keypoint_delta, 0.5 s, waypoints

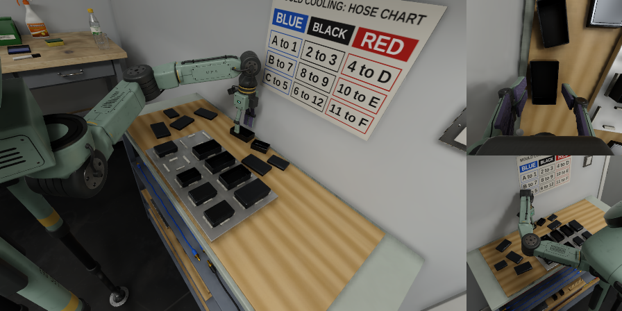R 75 481 751, 1 100 0, -65 0 -76, 64. Base. Camera 1392, 5 65 76, 100 -7 0

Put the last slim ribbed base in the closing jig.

R500523500 B500500500
